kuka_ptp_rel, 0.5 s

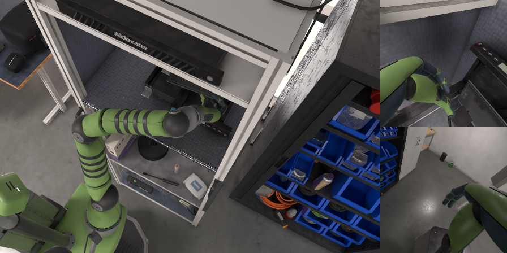R joints -73 23 -12 38 -40 111 38, 361 13 980, 0 0 -100, 100 0 0, 118, tips 15 -28 141, 23 110 144, 6 110 144. L joints 4 -18 2 78 -71 80 -35, 298 653 950, -36 83 -43, -93 -27 25, 31, tips 15 -18 147, 23 -64 144, 6 -65 144. Torso joints 530. Camera 453 82 1891, -15 42 -90, 88 46 7

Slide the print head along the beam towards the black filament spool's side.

L: PTP_REL {A1 0.68, A2 3.79, A3 -15.95, A4 -1.41, A5 7.01, A6 -13.16, A7 -23.49}
L: GRIP(31.6)
